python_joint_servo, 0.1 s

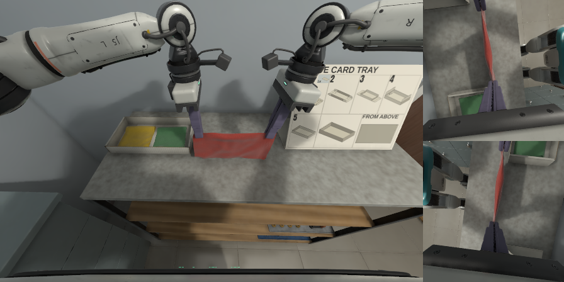R joints 121 39 -118 96 -59 78 -41, 458 -178 1036, -7 11 -99, 100 -2 -8, 2. L joints 99 21 -87 88 -76 93 -22, 458 38 1038, -6 -10 -99, -100 1 6, 2. Torso joints 386. Base. Head 0 49. Camera 148 0 1352, 66 0 -75, 0 -100 0
right.servo_j([2.119, 0.676, -2.068, 1.682, -1.030, 1.370, -0.707])
right.gripper.move(0.002)
left.servo_j([1.728, 0.361, -1.515, 1.533, -1.335, 1.618, -0.384])
left.gripper.move(0.002)
torso.move(0.386)
base.move(0.000, 0.000, 0.000)
head.move(0.000, 0.848)

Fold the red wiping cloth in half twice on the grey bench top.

right.gripper.move(0.003)
left.gripper.move(0.001)
